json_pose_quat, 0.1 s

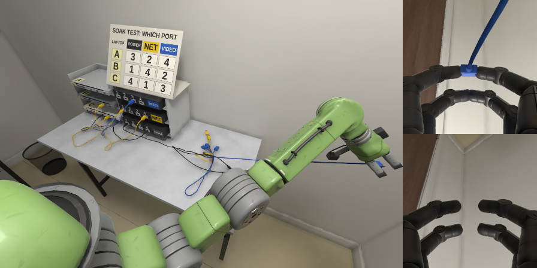R 510 -411 1102, 50 -35 -79, 57 82 0, 20, tips 18 -18 131, 18 18 130, -18 18 131, -18 -18 131. L 626 -302 1107, 27 -74 -61, 94 35 0, 14, tips 18 13 130, 18 -17 130, -18 -5 131, -18 5 131. Base. Head 25 41. Camera 110 33 1504, 68 32 -66, 42 -91 0
{"right": {"position": [0.510, -0.411, 1.102], "rotation": [0.310, 0.284, 0.902, -0.099], "gripper": 0.020, "thumb": [0.018, -0.018, 0.131], "index": [0.018, 0.018, 0.130], "middle": [-0.018, 0.018, 0.131], "ring": [-0.018, -0.018, 0.131]}, "left": {"position": [0.626, -0.302, 1.107], "rotation": [0.360, 0.513, 0.737, -0.251], "gripper": 0.014, "thumb": [0.018, 0.013, 0.130], "index": [0.018, -0.017, 0.130], "middle": [-0.018, -0.005, 0.131], "ring": [-0.018, 0.005, 0.131]}, "base": [0.000, 0.000, 0.000], "head": [0.434, 0.721]}

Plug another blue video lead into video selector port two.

{"right": {"gripper": 0.021, "index": [0.018, 0.019, 0.130], "ring": [-0.018, -0.019, 0.130]}, "left": {"position": [0.626, -0.302, 1.132], "rotation": [0.359, 0.514, 0.738, -0.251], "gripper": 0.000, "thumb": [0.018, 0.005, 0.125], "index": [0.022, -0.004, 0.123], "middle": [-0.018, 0.010, 0.121], "ring": [-0.018, -0.010, 0.121]}, "head": [0.433, 0.722]}
